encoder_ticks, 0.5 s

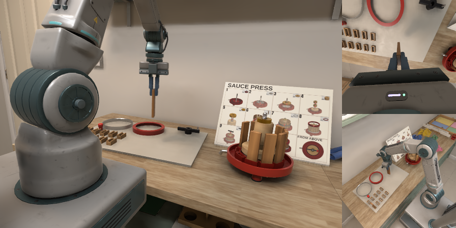R joints 7 20 17 106 -7 55 -8, 527 53 224, 0 0 -100, 34 -94 0, 9. Torso joints 580. Base. Camera -193 -337 344, 89 38 -24, 41 -91 4
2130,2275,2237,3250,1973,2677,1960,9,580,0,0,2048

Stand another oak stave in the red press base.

2283,2269,2206,3239,1986,2687,1702,0,580,0,0,2048
